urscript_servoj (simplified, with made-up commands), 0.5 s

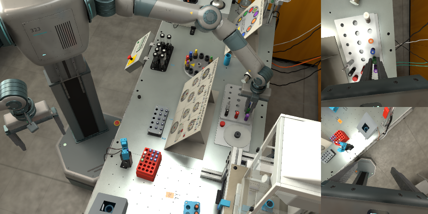R joints 109 41 -96 122 -74 88 -100, 493 -170 1304, 0 0 -100, 0 -100 0, 128. L joints 77 61 -118 44 -64 58 -65, 564 740 966, 1 0 -100, 67 74 0, 15. Torso joints 941. Base. Camera 1128 -26 2254, -50 24 -83, 44 90 0
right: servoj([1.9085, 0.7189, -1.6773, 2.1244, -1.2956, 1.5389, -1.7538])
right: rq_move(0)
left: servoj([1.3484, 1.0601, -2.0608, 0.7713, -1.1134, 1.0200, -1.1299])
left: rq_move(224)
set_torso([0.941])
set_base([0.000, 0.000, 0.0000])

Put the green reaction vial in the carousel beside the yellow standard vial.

right: servoj([1.9087, 0.7192, -1.6772, 2.1253, -1.2956, 1.5388, -1.7532])
left: servoj([1.4490, 1.1116, -2.0780, 0.8605, -1.1790, 1.0678, -1.0761])
left: rq_move(254)
set_base([0.000, 0.000, 0.0002])
